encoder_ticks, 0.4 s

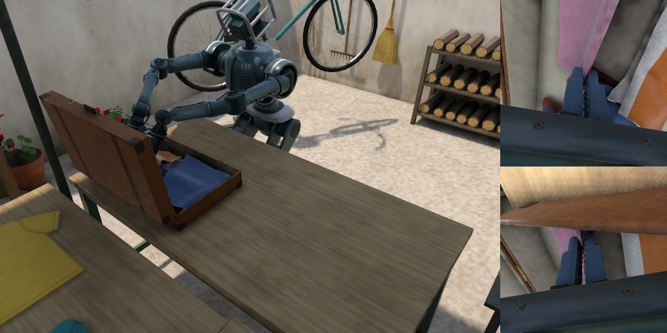R joints 94 18 -113 59 -103 46 -40, 709 -132 52, 58 3 -81, -81 -4 -58, 6. L joints 90 4 -102 49 68 -61 -32, 703 43 70, 56 4 -82, -82 -5 -57, 4. Torso joints 275. Base. Camera 1417 1344 1013, -59 -58 -56, -69 72 -2
3116,2248,762,2724,873,2577,1598,6,3071,2089,892,2605,2824,1359,1686,4,275,0,0,2048

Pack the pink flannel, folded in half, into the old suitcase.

3114,2256,752,2748,844,2566,1632,7,3063,2102,884,2637,2805,1365,1715,1,275,0,0,2048
